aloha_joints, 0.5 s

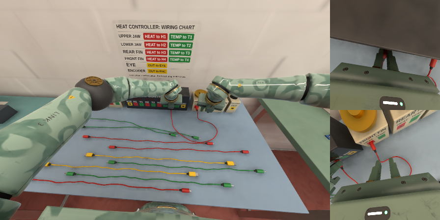R joints 102 35 -113 99 -132 76 -118, 556 -188 103, 35 -6 -93, -22 -97 -2, 23. L joints 91 0 -111 58 -124 67 -131, 623 -6 53, 40 -3 -92, -1 -100 3, 12. Torso joints 351. Base. Camera 142 4 537, 68 4 -73, 6 -100 0
[1.592, -0.004, -1.942, 1.006, -2.156, 1.165, -2.280, 0.11, 1.781, 0.619, -1.973, 1.722, -2.297, 1.329, -2.053, 0.21, 0.351, 0.000, 0.000, 0.000]

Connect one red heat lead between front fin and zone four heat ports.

[1.596, -0.001, -1.945, 1.017, -2.154, 1.176, -2.276, 0.00, 1.765, 0.800, -2.000, 1.970, -2.328, 1.481, -1.720, 0.21, 0.351, 0.000, 0.000, 0.000]
